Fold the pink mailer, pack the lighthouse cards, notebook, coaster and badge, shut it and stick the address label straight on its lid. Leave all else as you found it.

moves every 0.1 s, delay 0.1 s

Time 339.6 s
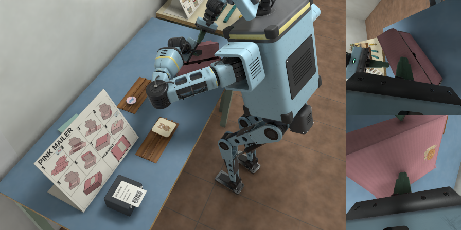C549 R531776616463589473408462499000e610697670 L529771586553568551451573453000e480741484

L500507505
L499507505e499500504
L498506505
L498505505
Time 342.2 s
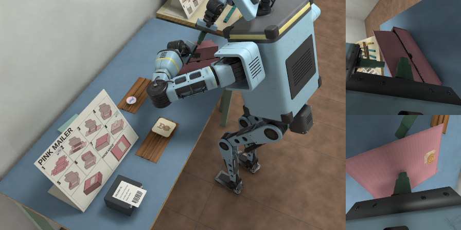C549 R531778616463589473408462499000e610697669 L528780591553568551451573453000e480745489

R500504499 L501506499
R500504499 L501506499
R500504499 L501506499
R500504499 L501506499
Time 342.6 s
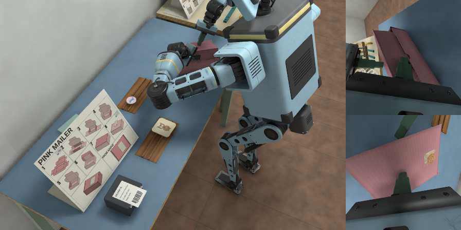C549 R531779615463589473408462499000e609698669 L528783591553568551451573453000e480746488

R500504499 L501506499
R500503499 L501506499
R500503499
R500502500 L500502500
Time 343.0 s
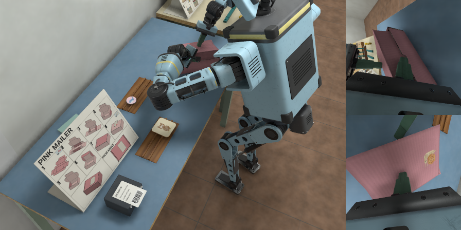C549 R531780615463589473408462499000e608699669 L528785590553568551451573453000e481747487

hold
hold
hold
L498495495
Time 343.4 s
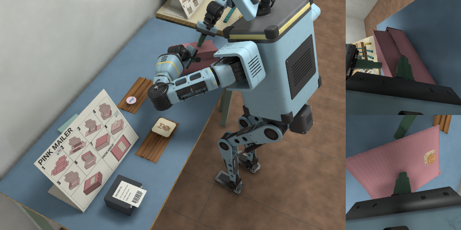C549 R531781614463589473408462499000e608699669 L528786590553568551451573453000e481747487

R500501500 L495491490
R500502500 L493489489
R501504499 L493488490
R501505499 L492488492
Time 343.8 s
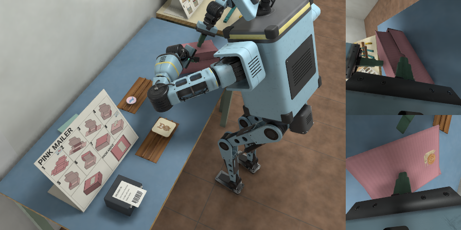C549 R531781614463589473408462499000e608699669 L526782586553568551451573453000e481745483

R501506498 L491488492
R501507498 L490488493
R501507499 L489488494
R500507499 L488488496
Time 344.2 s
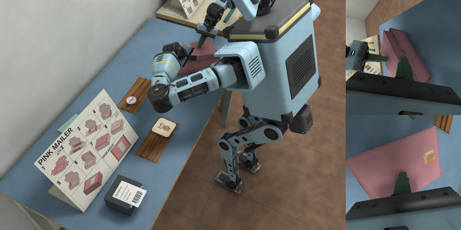C549 R531783614463589473408461499000e608700669 L522777583553568551451573453000e481742479

R500507499 L487488497
R500506499 L486488498
R500506499 L486490498
L491494499
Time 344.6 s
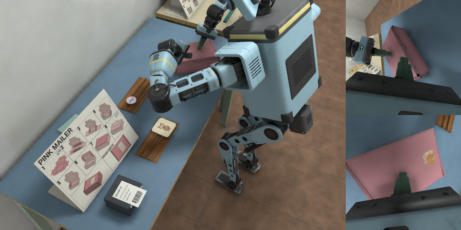C549 R531785614463589473408462499000e607701669 L516771582553568551451573453000e481739477

hold
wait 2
R500502500
R500503499
R500504499
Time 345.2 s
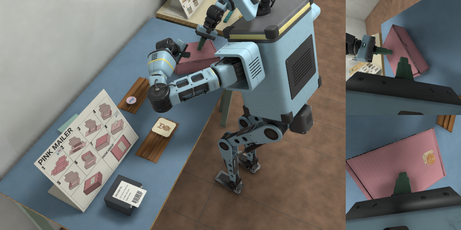C549 R531786613463589473408462499000e607701669 L515770581553568551451573453000e481738477

R500505499
R500504500
R500504499
R500505500
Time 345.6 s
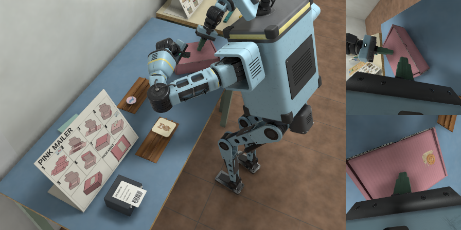C549 R531787613463589473408462499000e606702669 L515770581553568551451573453000e481738477

R500505500
R500500500
hold
hold
